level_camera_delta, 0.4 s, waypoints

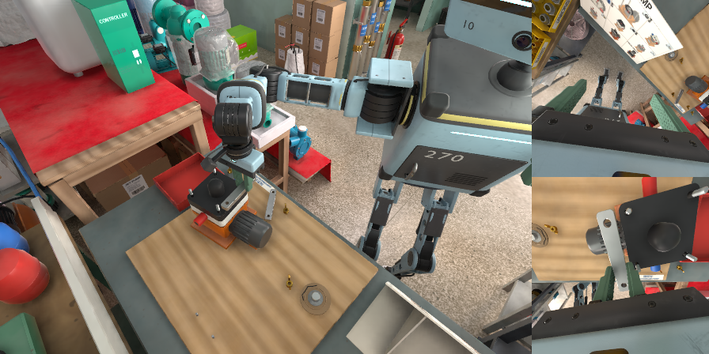R -78 557 482, 1 100 0, -83 1 56, 21. L 414 294 242, 0 100 0, -96 0 28, 110. Base. Camera 772, -3 74 67, 100 3 0

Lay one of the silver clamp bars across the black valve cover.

R470501513500500501479 L500499500 B500500500
